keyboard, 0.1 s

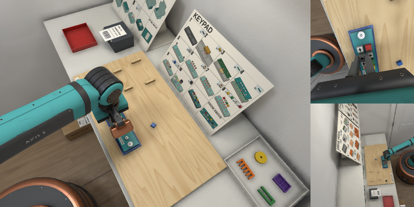R -110 649 281, 0 100 0, 86 0 51, 17. Camera 721, 6 87 48, 100 -7 0

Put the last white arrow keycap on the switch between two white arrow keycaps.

> x17
